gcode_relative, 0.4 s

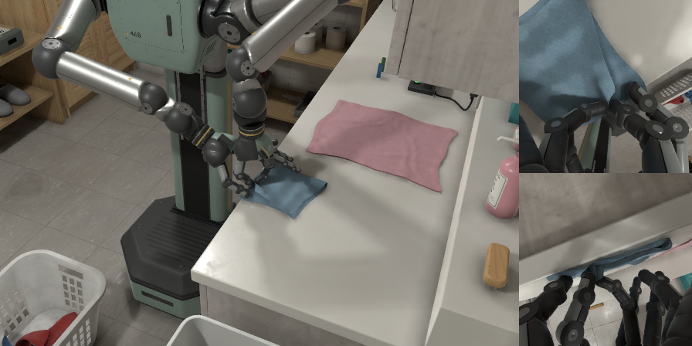R 365 424 928, -6 84 -53, -96 10 26, 82, tips 0 -51 145, 23 103 129, 0 49 146, -23 103 129. L 375 432 927, -7 7 -100, 72 -69 -10, 0, tips 0 12 145, 23 -104 128, 0 -5 141, -23 -105 127. Camera 1322 825 1759, -73 -30 -62, -40 92 3

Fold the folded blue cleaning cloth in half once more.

T1 G91 G1 X0.0 Y0.0 Z0.0 A0.0 B0.0 C0.0 S83.4
T1 M100 (thumb) 0.0 0.7 1.1
T2 G91 G1 X-1.3 Y-2.3 Z0.1 A0.0 B0.0 C0.0 S0.5
